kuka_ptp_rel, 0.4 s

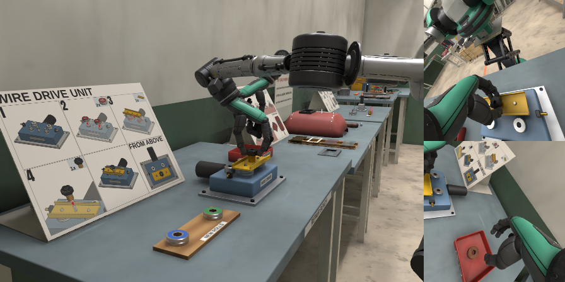R joints 97 19 -79 54 91 -62 -15, 680 -37 139, 0 0 -100, 67 74 0, 46, tips 15 16 125, 24 78 126, 6 77 126, -10 41 66, -21 39 59. L joints 105 34 -102 58 131 -106 -122, 524 214 102, 0 -1 -100, 85 52 -1, 24, tips 15 -27 124, 24 -66 125, 5 -66 125, -10 -43 56, -22 -42 50. Torso joints 229. Base. Camera 57 1016 319, 58 -79 -20, -80 -59 0

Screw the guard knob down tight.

R: PTP_REL {A1 0.01, A2 -0.12, A3 -0.01, A4 -0.15, A5 0.00, A6 -0.01, A7 -0.04}
R: GRIP(46.8)
L: PTP_REL {A1 -0.23, A2 3.36, A3 1.04, A4 3.21, A5 1.33, A6 4.68, A7 8.46}
L: GRIP(25.8)
L: SET_thumb({thumb_x -0.3, thumb_y 27.5, thumb_z 9.1})
L: SET_index({index_x 1.7, index_y -12.0, index_z 3.1})
L: SET_middle({middle_x -0.1, middle_y -13.0, middle_z 4.9})
